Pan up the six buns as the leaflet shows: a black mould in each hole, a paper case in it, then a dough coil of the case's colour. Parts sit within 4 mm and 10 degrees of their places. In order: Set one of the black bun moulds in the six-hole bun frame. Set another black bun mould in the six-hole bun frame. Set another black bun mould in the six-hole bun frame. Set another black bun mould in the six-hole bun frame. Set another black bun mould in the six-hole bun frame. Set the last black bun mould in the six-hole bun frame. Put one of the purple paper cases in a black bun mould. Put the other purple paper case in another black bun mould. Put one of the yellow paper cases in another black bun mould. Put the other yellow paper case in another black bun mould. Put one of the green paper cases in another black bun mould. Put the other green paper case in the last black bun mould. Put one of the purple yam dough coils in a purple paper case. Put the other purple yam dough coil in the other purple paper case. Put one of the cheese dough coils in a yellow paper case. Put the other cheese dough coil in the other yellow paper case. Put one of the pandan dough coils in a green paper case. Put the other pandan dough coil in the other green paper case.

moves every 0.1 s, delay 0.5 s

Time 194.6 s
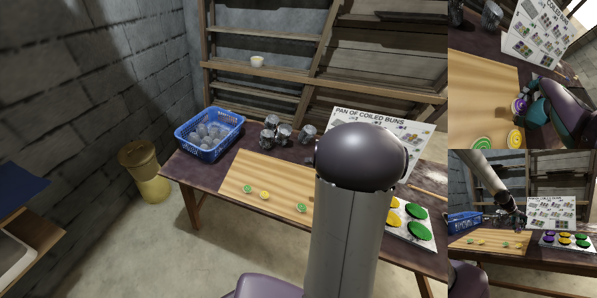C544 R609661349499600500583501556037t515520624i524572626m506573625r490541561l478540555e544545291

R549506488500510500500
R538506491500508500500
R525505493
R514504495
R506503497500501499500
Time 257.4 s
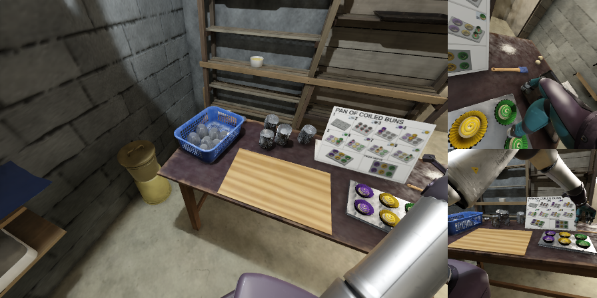C544 R699651334500600500598500519091t515493624i524599625m506599625r490540566l478538560e600568286

R469498463500488501500
R476499470500491501500
R483500478500494501500
R489501486500496500500
R494500493
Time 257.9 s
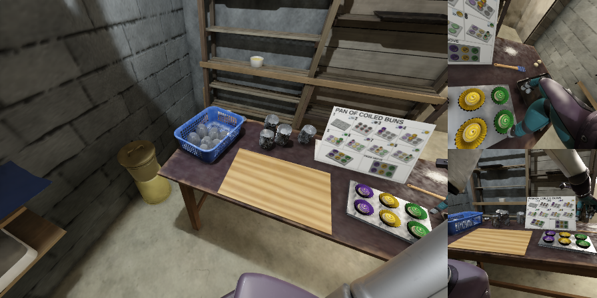C544 R685643319501600500594499535091t515494624i524599625m506599625r490540566l478538560e591550269

hold
hold
hold
hold
hold
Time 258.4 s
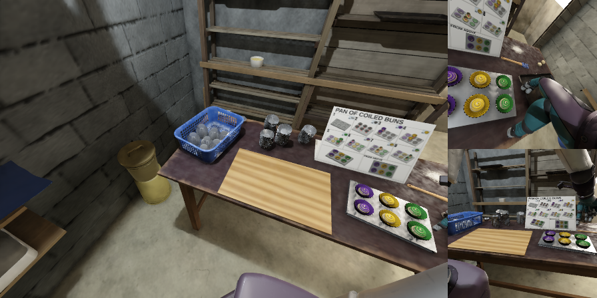C544 R678643310500600500590500544091t515494624i524599625m506599625r490540566l478538560e588545259

hold
hold
hold
hold
hold
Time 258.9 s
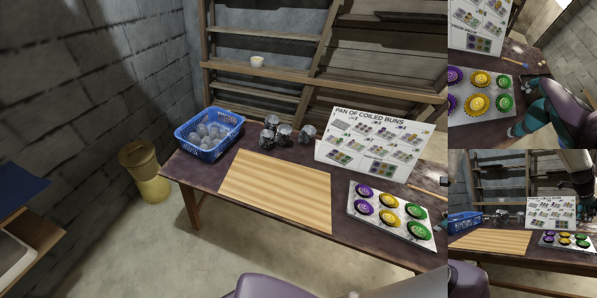C544 R678643310500600500590500544091t515494624i524599625m506599625r490540566l478538560e588545259

hold
hold
hold
hold
hold
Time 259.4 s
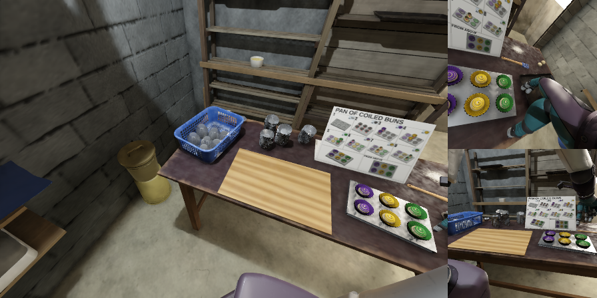C544 R678643310500600500590500544091t515494624i524599625m506599625r490540566l478538560e588545259

done
